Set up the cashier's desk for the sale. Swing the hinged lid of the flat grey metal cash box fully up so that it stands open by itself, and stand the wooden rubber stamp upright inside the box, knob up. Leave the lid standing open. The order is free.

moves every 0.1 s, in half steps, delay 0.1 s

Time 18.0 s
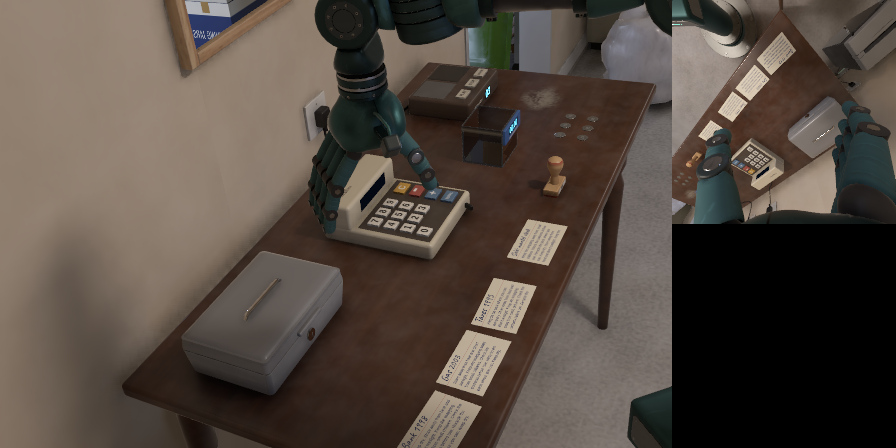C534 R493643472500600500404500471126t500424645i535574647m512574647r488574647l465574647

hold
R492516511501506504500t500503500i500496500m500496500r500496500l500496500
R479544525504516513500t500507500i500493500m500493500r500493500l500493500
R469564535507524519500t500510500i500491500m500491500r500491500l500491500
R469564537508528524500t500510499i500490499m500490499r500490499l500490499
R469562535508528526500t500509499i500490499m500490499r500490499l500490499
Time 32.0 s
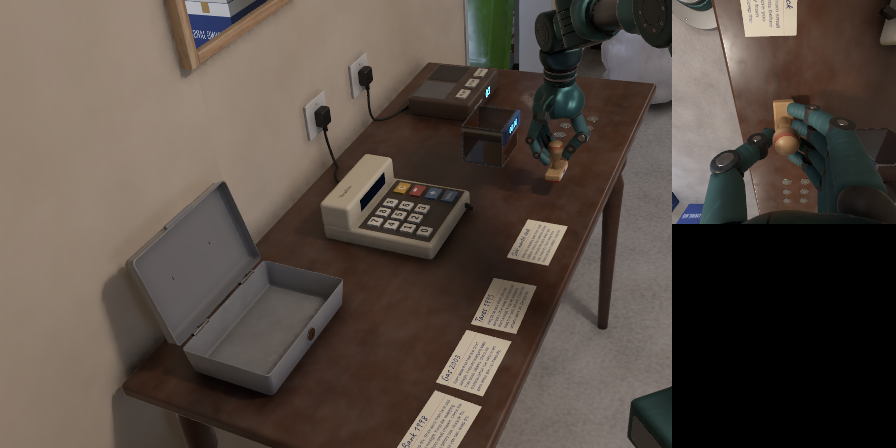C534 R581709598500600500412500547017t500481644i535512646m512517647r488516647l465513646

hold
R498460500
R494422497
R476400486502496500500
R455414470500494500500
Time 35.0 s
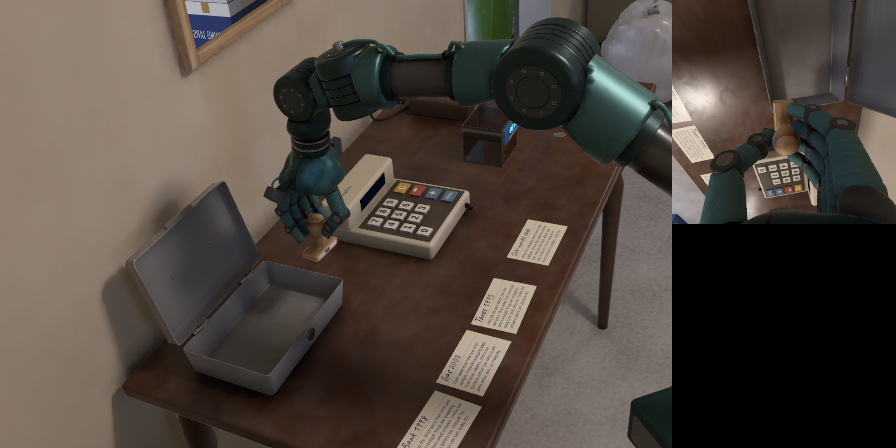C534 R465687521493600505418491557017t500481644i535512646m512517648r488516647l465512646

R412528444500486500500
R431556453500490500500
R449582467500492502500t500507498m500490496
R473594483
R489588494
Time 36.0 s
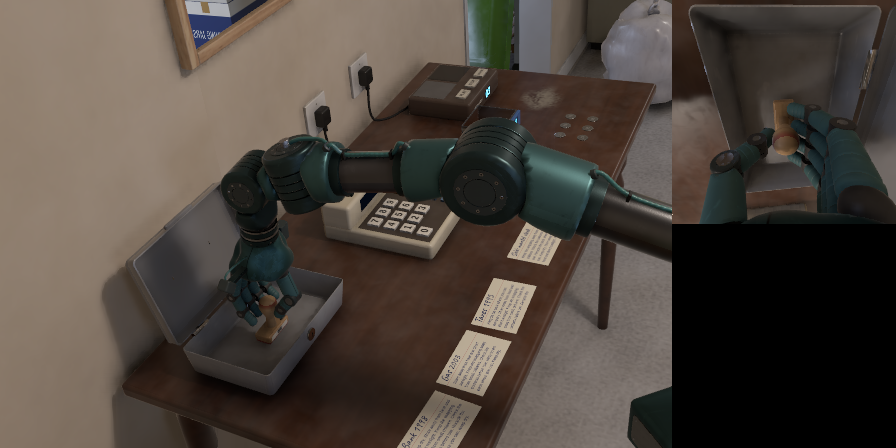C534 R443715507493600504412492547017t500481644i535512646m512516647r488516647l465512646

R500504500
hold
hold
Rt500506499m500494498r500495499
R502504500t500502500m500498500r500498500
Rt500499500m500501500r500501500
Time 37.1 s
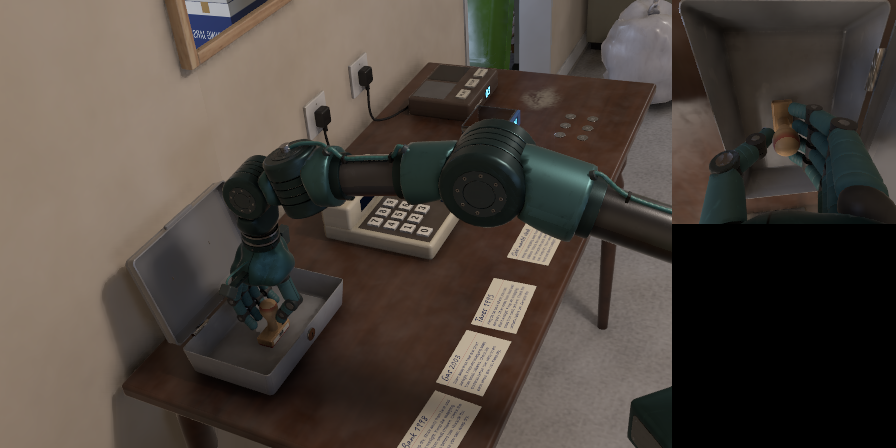C534 R443717507492600504412491548020t500479644i535513646m512518647r488517647l465513646

R500496500t500490500i500513501m500510500r500510500l500513501
R500490500t500488500i500514501m500511500r500511500l500514501
R500474500t500487500i500514500m500511499r500511499l500514500
R500458500t500486500i500513500m500511499r500511499l500513500
R502438498t500488500i500511500m500510500r500510500l500511500
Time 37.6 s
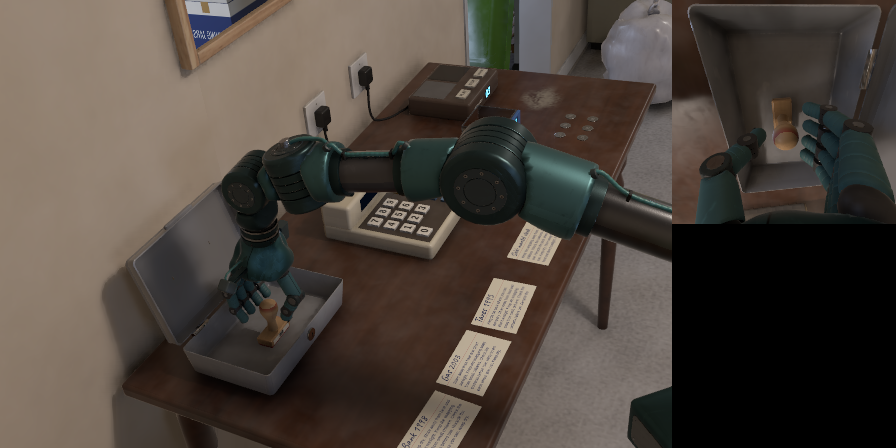C534 R443714507492600504412491548047t500467645i535531647m512532647r488532647l465531647

R509420495t500492500r500507500
R520406489t500496500m500503500
R533404484
R543416477
R545432475
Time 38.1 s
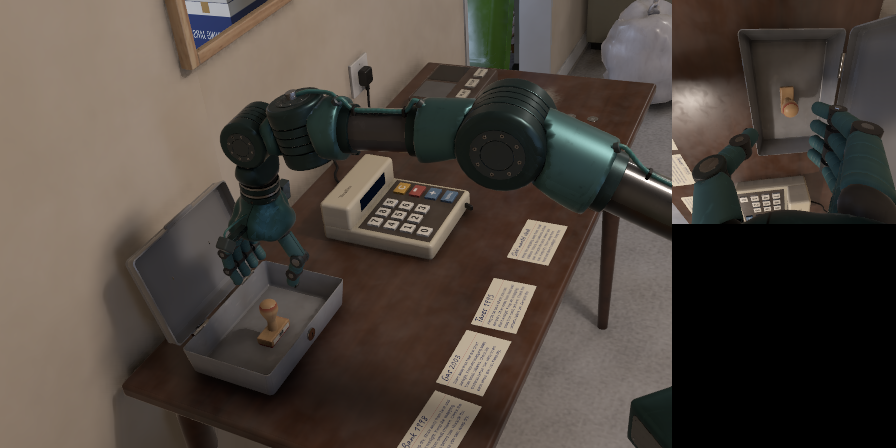C534 R448692505492600504412491547063t500458645i535539647m512539647r488540647l465539647

R538456478
R529472485
R516488493
hold
hold
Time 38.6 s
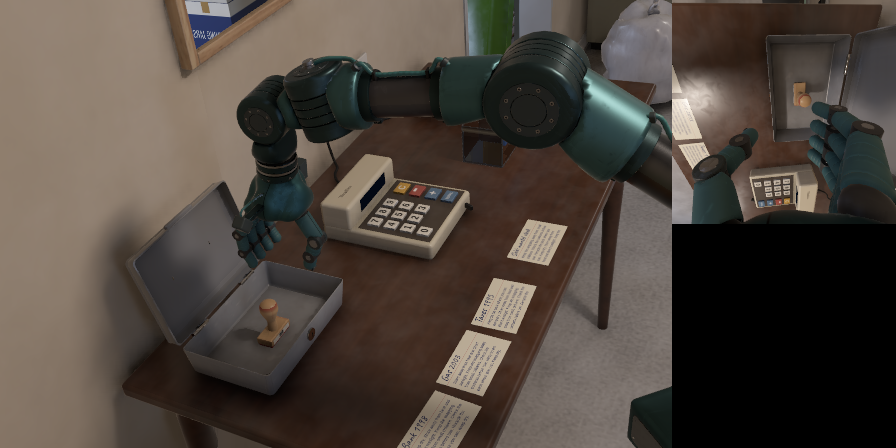C534 R456683501492600504412491547063t500458645i535539647m512540647r488540647l465540647

hold
hold
hold
hold
hold
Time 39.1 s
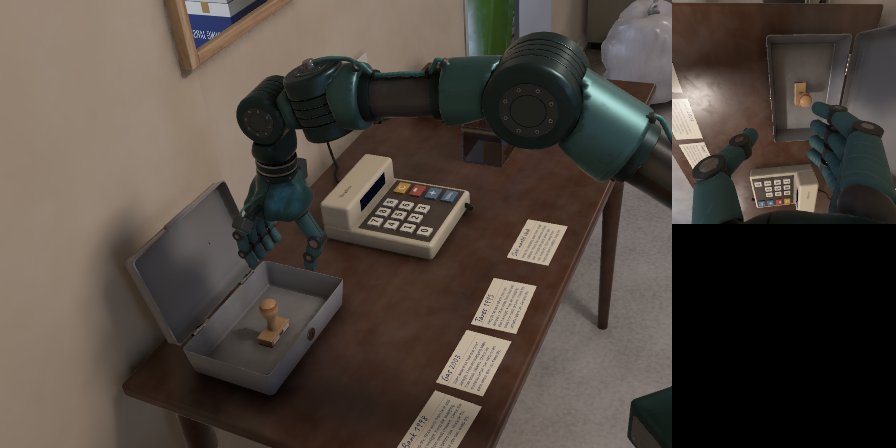C534 R456683501492600504412491547063t500458645i535539647m512540647r488540647l465540647

hold
hold
hold
hold
hold
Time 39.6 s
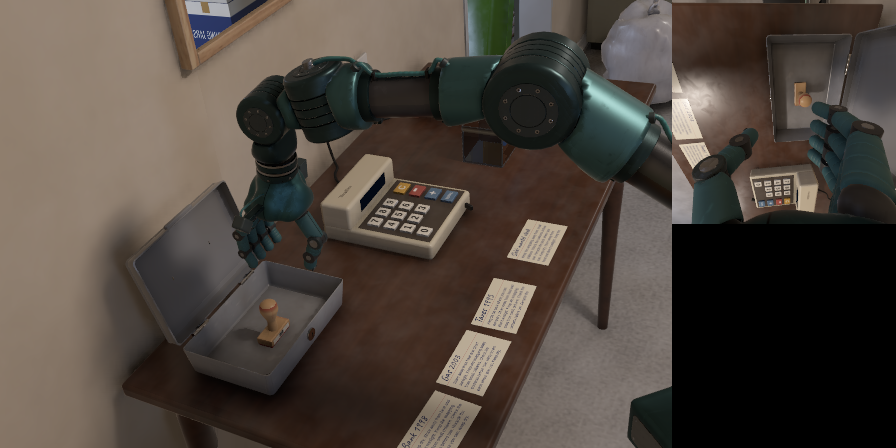C534 R456683501492600504412491547063t500458645i535539647m512540647r488540647l465540647

done
